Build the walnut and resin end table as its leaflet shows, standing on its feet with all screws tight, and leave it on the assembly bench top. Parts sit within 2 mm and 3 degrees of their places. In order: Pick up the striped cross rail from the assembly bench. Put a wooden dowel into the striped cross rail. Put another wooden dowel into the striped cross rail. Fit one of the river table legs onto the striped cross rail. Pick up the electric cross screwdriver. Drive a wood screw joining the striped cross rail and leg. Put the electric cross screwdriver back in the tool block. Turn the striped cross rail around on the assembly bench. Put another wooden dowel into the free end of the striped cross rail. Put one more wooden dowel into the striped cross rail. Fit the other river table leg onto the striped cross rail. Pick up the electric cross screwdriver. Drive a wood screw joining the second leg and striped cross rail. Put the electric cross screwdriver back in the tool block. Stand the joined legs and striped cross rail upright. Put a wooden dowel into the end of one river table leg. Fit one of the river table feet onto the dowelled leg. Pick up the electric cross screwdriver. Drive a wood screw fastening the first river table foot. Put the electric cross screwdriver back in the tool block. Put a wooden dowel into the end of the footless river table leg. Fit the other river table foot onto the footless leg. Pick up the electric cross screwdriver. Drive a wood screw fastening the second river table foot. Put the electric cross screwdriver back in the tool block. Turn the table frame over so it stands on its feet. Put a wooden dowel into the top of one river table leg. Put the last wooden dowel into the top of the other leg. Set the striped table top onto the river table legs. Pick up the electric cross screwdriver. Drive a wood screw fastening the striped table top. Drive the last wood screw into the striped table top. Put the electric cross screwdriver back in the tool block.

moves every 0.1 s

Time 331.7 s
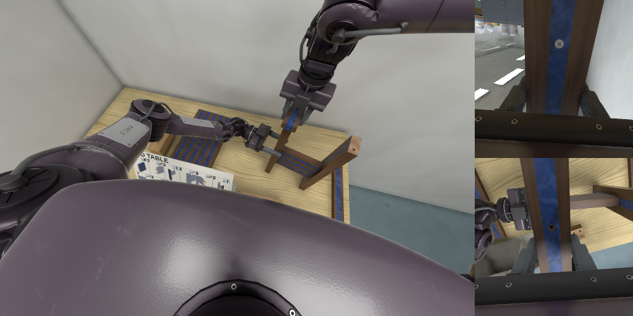C565 R541595327499600499588500452043e592504274 L547640327587500451549500587064e440585317

R501508499
R501509499
R501510499
R501511499
R501512499
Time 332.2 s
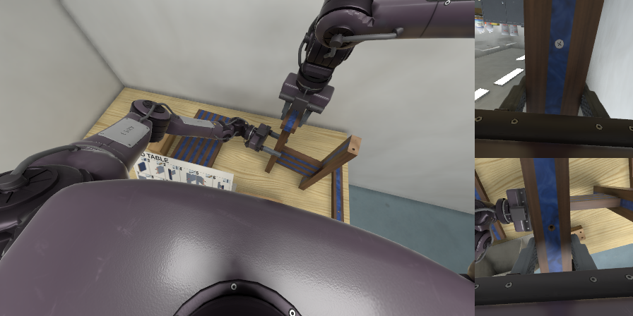C565 R541597327499600500588501452043e592505275 L547640327587500451549500587064e441585317

R501513499
R501513499
hold
R501513499
R501514499
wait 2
R501511499
R501507499500500500522
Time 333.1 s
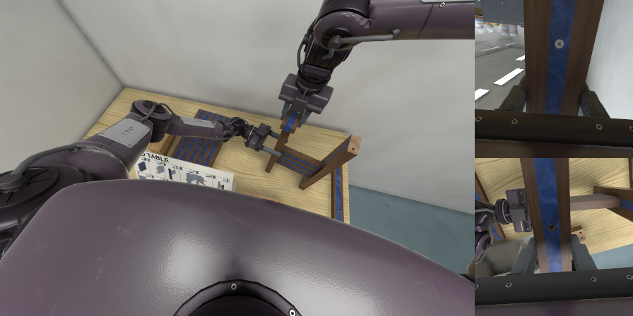C565 R542598327500600500588500452043e592506276 L548640328587500451549500587064e441585317

R501505499
R501504499
L499499498
hold
hold
